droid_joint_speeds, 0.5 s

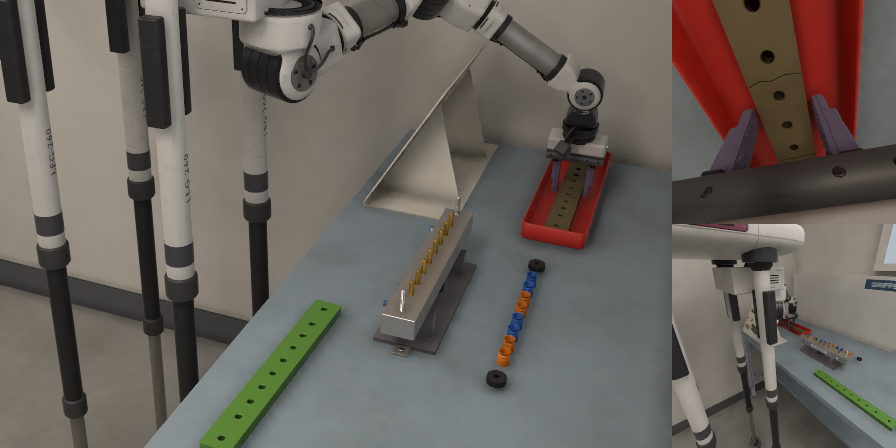R joints -67 106 129 75 70 58 -87, 714 408 28, 1 13 -99, -100 3 0, 53. Torso joints 684. Base. Camera 791 -1280 797, -29 83 -47, 94 34 3

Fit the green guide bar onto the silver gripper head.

[-0.14, 0.14, -0.34, 0.05, 0.01, 0.33, 0.03, 0.52, 0.001, 0.000, 0.000, 0.000]
